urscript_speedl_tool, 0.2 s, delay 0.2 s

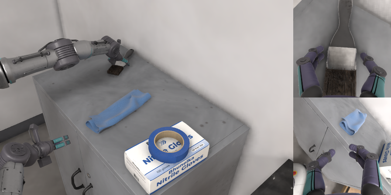R -236 600 550, 38 50 78, 84 -53 -7, 23, tips 0 -18 96, 8 17 96, -8 17 97. L -110 644 1058, 16 78 60, 94 7 -33, 62, tips 0 37 96, 8 -36 97, -8 -37 97. Camera 662, 1 62 78, 100 -1 0

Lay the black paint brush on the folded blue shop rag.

speedl(in_tool([0.000, 0.000, 0.000, 0.00, 0.00, 0.00]), a=5) # right
rq_move(183) # right
set_thumb([0.000, 0.000, 0.000]) # right
set_index([0.000, 0.000, 0.000]) # right
set_middle([0.000, 0.000, 0.000]) # right
speedl(in_tool([-0.004, 0.003, -0.001, 0.00, 0.00, 0.00]), a=5) # left
rq_move(61) # left
set_thumb([0.000, 0.000, 0.000]) # left
set_index([0.000, 0.000, 0.000]) # left
set_middle([0.000, 0.000, 0.000]) # left
